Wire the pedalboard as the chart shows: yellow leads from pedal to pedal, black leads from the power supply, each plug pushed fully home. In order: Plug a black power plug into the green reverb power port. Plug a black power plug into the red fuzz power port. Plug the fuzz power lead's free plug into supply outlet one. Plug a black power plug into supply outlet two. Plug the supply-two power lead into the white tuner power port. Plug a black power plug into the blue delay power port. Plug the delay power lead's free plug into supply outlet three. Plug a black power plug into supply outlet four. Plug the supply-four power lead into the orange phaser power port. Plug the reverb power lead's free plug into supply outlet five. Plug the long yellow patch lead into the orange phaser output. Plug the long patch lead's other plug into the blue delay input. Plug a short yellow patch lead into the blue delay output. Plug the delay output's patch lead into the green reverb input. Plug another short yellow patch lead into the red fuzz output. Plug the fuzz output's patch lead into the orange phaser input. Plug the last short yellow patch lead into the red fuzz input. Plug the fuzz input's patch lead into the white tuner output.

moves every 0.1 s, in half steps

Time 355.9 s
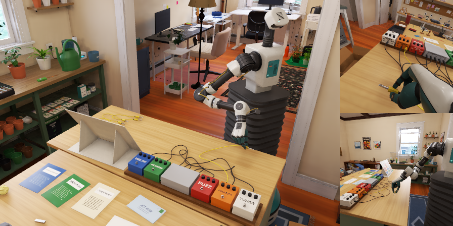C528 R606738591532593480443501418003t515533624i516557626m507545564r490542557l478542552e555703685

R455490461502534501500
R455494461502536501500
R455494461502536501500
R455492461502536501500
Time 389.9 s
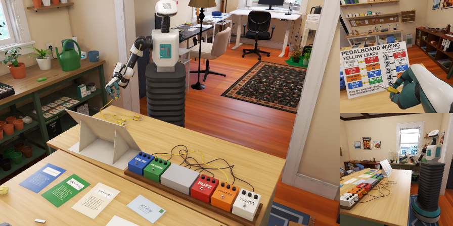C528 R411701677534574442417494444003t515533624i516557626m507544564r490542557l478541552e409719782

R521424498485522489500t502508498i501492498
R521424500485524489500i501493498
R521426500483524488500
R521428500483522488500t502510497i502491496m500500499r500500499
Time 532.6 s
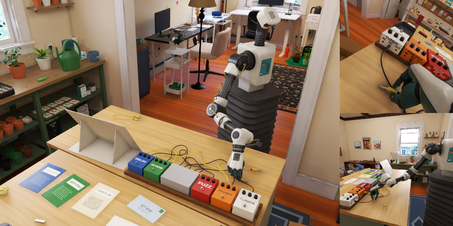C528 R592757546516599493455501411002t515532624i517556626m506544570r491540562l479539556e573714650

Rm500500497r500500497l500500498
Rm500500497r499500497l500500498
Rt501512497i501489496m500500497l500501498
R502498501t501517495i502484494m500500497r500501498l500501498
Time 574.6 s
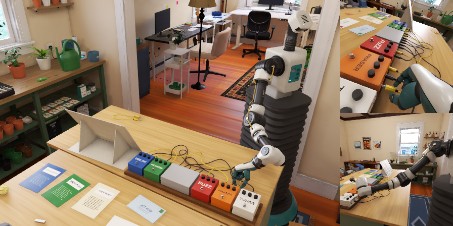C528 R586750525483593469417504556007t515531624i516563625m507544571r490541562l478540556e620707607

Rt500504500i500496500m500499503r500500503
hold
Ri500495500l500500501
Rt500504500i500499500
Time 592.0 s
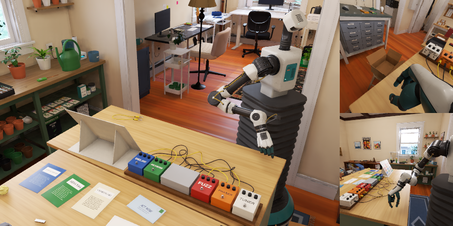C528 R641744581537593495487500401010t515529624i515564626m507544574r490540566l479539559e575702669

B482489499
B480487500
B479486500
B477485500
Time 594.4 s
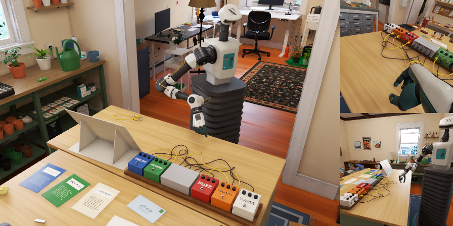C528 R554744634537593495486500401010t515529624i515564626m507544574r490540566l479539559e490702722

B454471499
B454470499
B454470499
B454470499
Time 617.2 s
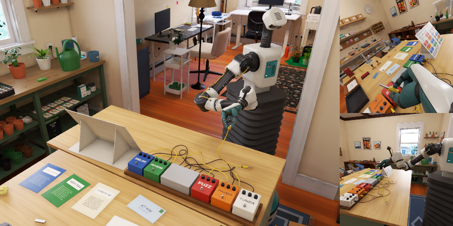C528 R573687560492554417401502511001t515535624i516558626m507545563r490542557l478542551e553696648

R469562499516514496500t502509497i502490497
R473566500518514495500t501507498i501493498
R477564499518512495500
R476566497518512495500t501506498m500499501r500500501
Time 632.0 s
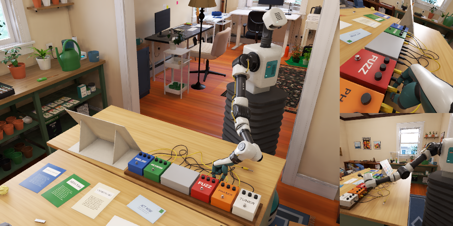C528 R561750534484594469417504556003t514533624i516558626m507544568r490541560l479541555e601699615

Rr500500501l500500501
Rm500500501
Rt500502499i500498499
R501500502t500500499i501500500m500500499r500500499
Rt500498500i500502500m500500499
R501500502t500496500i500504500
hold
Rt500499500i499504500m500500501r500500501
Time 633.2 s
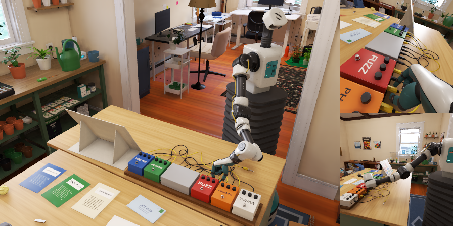C528 R561750534484594470417504556009t514530624i515564626m507544570r490540563l478540557e601699615

R509480517500498500500
R518470524500494500500m499500502r500500501l501500501
R525466528500486500500m499500502r500500502
R533468529498478499500m500500502l500500501
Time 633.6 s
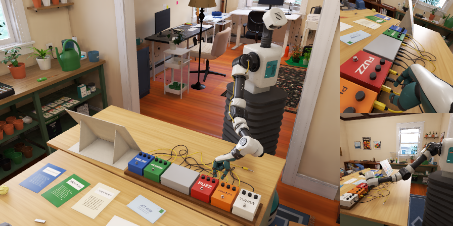C528 R564745538485594469415504552009t515530624i515564626m506544572r490540565l479539558e597704621

R538474526498472499500m500500502l500500501
R541480523499468502500m500500502
R540482520499464502500
R540484520500462500500
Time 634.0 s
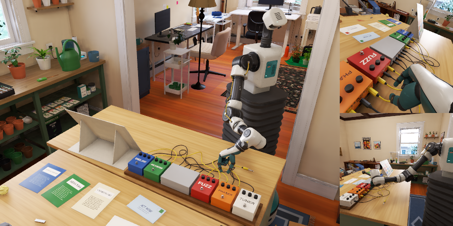C528 R571741542491593466406503533009t515530624i515564626m506543574r490540566l479539559e593711630

R540484520498462499500
R540486518498464499500
R538488520499464502500
R535492521499464502500
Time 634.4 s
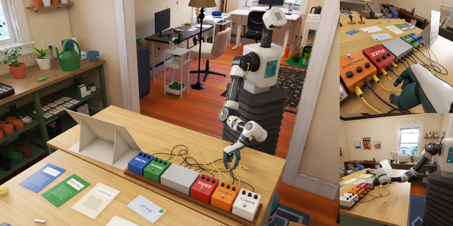C528 R579737546500593464400503508009t515530624i515564626m506543574r490540566l479539559e590715638

R532500524499464502500
R529508528498464499500
R527514529498462499500
R524516530498462499500
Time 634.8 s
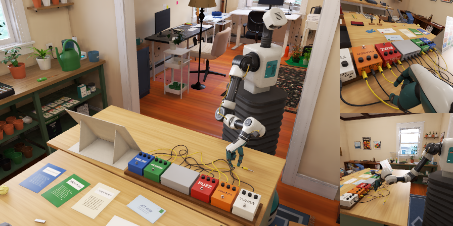C528 R585738550507593464401503487009t515530624i515564626m506543574r490540566l479539559e585718647

R524516530500464500500
R525516528500464500500
R525514528498464499500
R527514529498462499500
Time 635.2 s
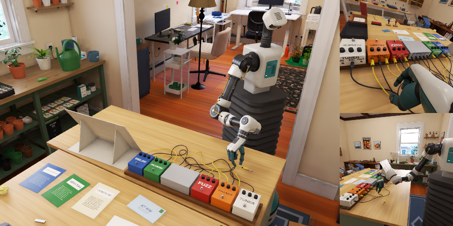C528 R590741557517593467409502460009t515530624i515564626m506543574r490540566l479539559e578719656

R526514531498462499500
R524516530499462502500
R525516528499464502500
R525516526500464500500
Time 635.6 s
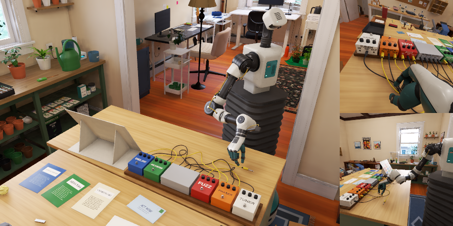C528 R595744563524593472422501438009t515530624i515564626m506543574r490540566l479539559e570717664

R525516526498464499500
R525516528498464499500
R525516526498466499500
R524514524500468500500
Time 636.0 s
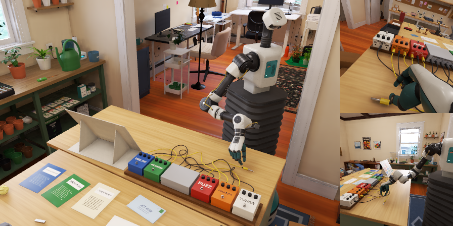C528 R600746568530593477439500421009t515530624i515564626m506543574r490540566l479539559e563713670

R521512519500474500500
R515508513500482500500
R508506507
R506502502500496500500
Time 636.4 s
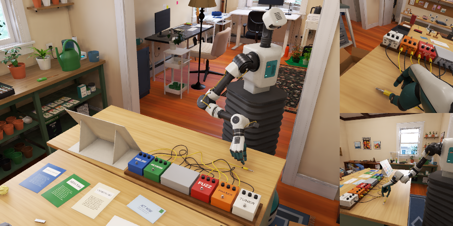C528 R602748571533593481450500414009t515530624i515564626m506543574r490540566l479539559e560711673

hold
R502502499
hold
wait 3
R505504497
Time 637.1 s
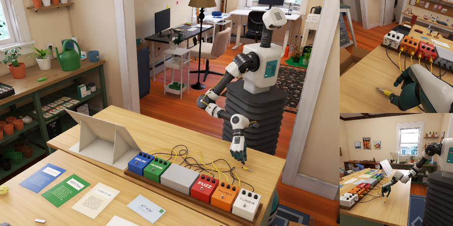C528 R602748571533593482450500413009t515530624i515564626m506543574r490540566l479539559e559711672

hold
hold
hold
R502504501t500498501i499501500
R502506501
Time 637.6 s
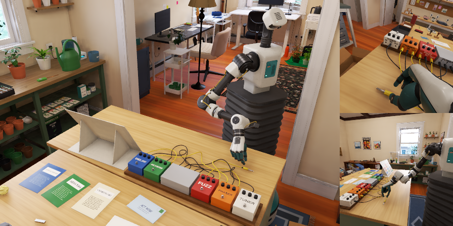C528 R603748571533593482450500413009t515530624i515564626m506543574r490540566l479539559e560711672

R504512499i500501500
R505516497
R505520497
R505520497
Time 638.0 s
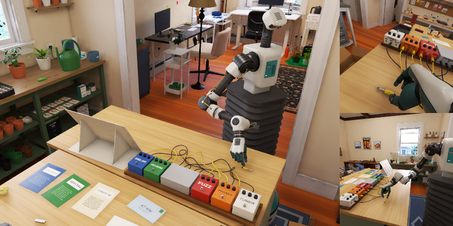C528 R603750571533593482450501413011t515528625i515565626m506544574r490540566l479539559e562713673

R505522497
R503524497
R505524497
R505522497
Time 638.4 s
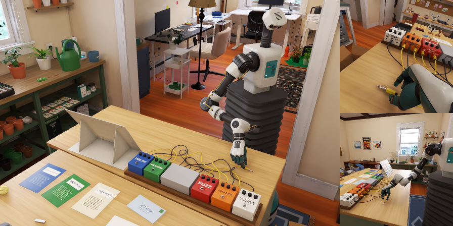C528 R603755570533593482450501413011t515528625i515565626m506544574r490540566l479539559e566716674

R505520497
R505518497
R504514499
R502508499
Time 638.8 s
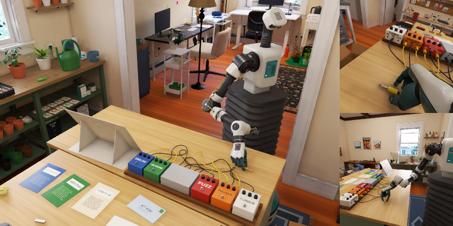C528 R604758570533593482450500413011t515528625i515565626m506544574r490540566l479539559e568717675

hold
hold
Rt500507500i500494500
hold
Rt500507500i500494500
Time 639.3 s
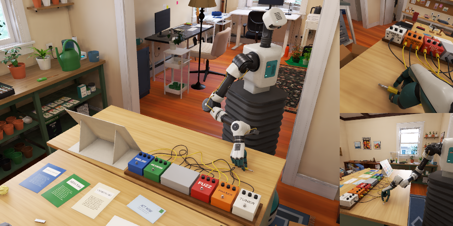C528 R604758570533593482450500413005t515532625i515561626m506544574r490540566l479539559e568717675

Rt500507500i501494500
Rt500503499i500497499
Rt500507497i501493497m500500499r500500499l500500499
Rt501510496i502490496m500500497r500500497l500500497
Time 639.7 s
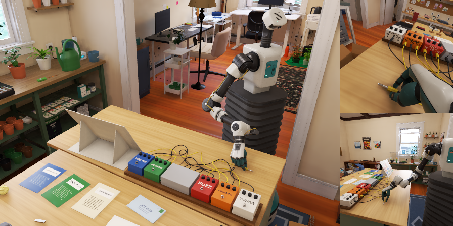C528 R604758570533593482450500413002t515534625i516559626m506544574r490540565l479539559e568717675

Rt500509497i501493498
Rt501507498i501494499m500500497r500500497
Rt500505499i500496499m500500497r500500497l500500498
Rm500500497r500501498l500501498
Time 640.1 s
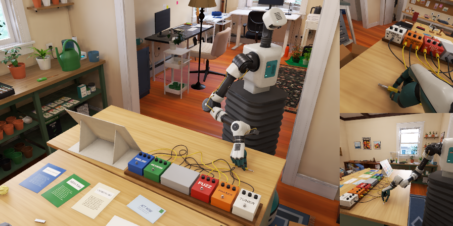C528 R604758570533593482450500413002t515535624i516559626m506544571r490540562l479539556e568717675

Rm500500497
Rt501508498i501493498r500501499
R502498499m500500497r500501498l500500499
R504492499l500500498
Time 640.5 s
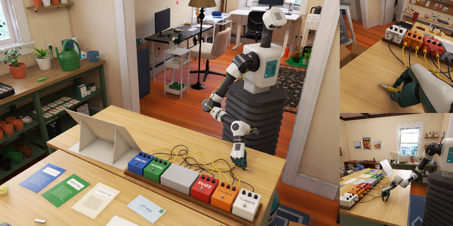C528 R604758570533593482450500413002t515535625i516559626m506544568r490541560l479540554e568717675

R504486499m500500498r500501498l500501498
R504484501m500500498
R502482501
R502482501
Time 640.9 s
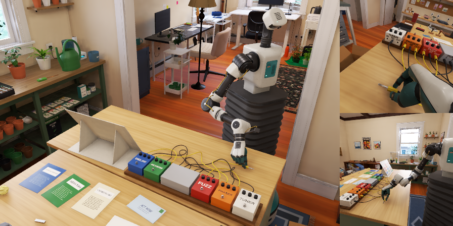C528 R604754570533593482450500413002t515535625i516559626m506544565r490542558l478541553e567716674

R502482501
R502486501
R502490501
R502492499
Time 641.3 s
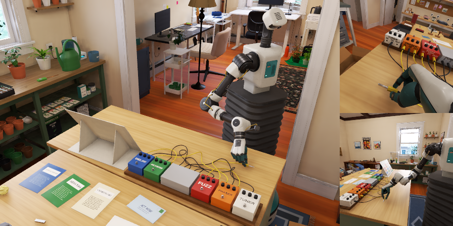C528 R604751570533593482450500413002t515535625i516559626m506544565r490542558l478541553e565715673

hold
hold
hold
R501500498502504501500
R499496496502510501500
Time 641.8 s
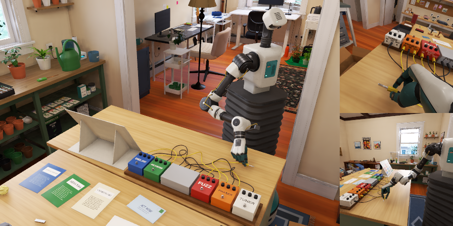C528 R604751570533593482450501413002t515535625i516559626m506544565r490542558l478541553e564715672

R494490492500518500500
R491486489500524500500
R487482488502530501500
R486480485502534501500
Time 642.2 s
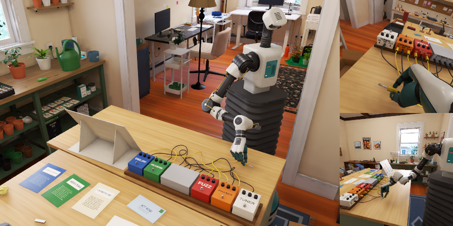C528 R601748568530593478437501422002t515535625i516559626m506544565r490542558l478541553e568717670

R480480483502536501500
R476484484502538501500
R471488485502538501500
R469492486502538501500
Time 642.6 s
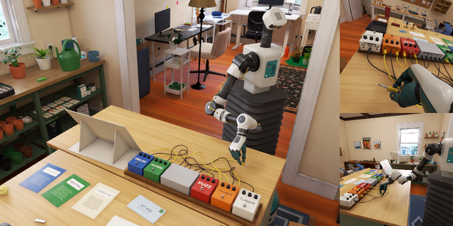C528 R596744564524593472420502440002t515535625i516559626m506544565r490542558l478541553e573719665

R467494486502536501500
R467494486502536501500
R465494485502538501500
R465494485504538501500
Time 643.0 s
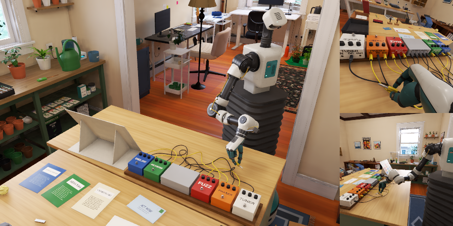C528 R589743561516593468407503462002t515535625i516559626m506544565r490542558l478541553e576719659

R465494485504538501500
R467494486501536502500
R469494486501534502500
R474496490502528501500
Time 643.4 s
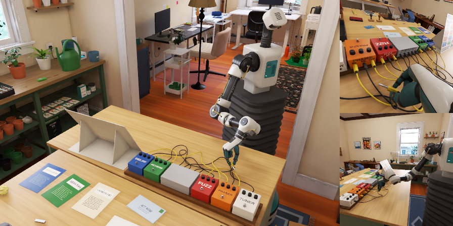C528 R582741558508594467401503486002t515535625i516559626m506544565r490542558l478541553e579718652

R481496492502520501500
R489498497500514500500
R496500499
hold
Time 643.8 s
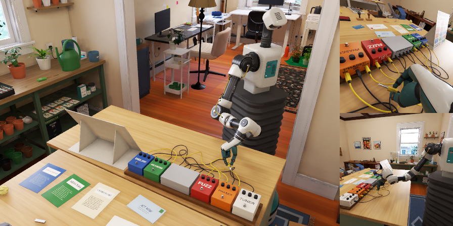C528 R578741557504594466400504497002t515535625i516559626m506544565r490542558l478541553e580717649

hold
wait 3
R501500502
hold
hold
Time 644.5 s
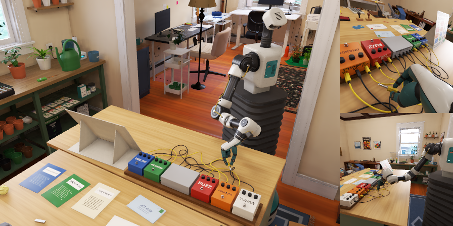C528 R578741557504594466400503497002t515535625i516559626m506544565r490542558l478541553e579717649

hold
B503502500
B510507501
B521515501
B532523502
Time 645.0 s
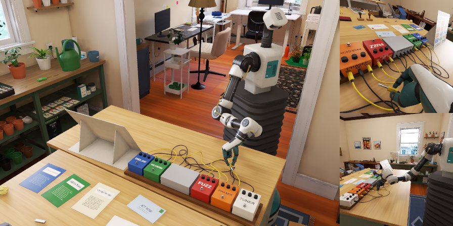C528 R580741556505594466400504497002t515535625i516559626m506544565r490542558l478541553e584717647

B540529502
R510502495 B544532503
B545532503
B541530503
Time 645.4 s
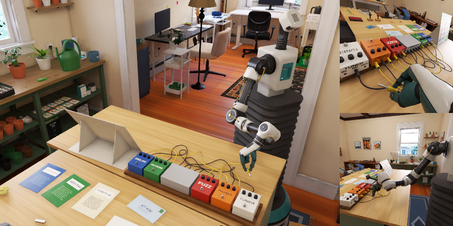C528 R603741544504594467400503496002t515535625i516559626m506544565r490542558l478541553e603717636

B534525502
B525518501
B514510501
hold
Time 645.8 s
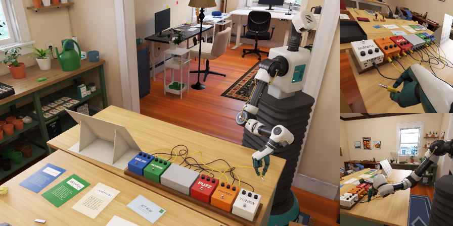C528 R615741537504594467400503496002t515535625i516559626m506544565r490542558l478541553e614717629

hold
hold
Ri501492497r499500499
hold
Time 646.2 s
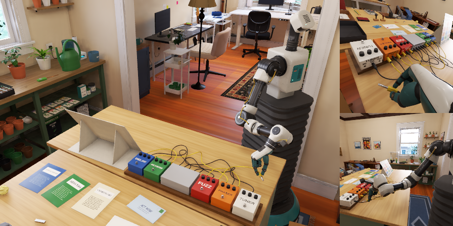C528 R614741538505594466400504495001t515535625i516559626m506544565r490542558l478541553e614717629

hold
hold
hold
hold
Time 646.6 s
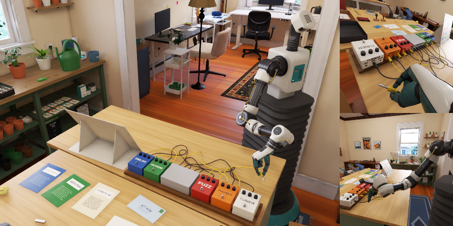C528 R615741537505594467400503495001t515535625i516558625m506544565r490542557l478541552e615717629

hold
hold
R500502500500504500500
R495504496500508500500
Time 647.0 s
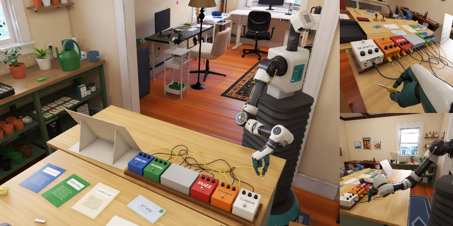C528 R615741537505594466400503495001t515535625i516558625m506544565r489542557l478541552e615717629

R486506492500516500500
R477510487499522498500
R469514484499530498500
R466514481499534498500
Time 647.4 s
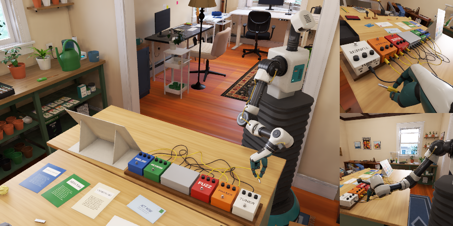C528 R610742535501594466401505510001t515535625i516558625m506544565r489542557l478541552e616716625

R466514481501538498500
R468514480501536498500
R468516480499536498500
R469516478498534499500
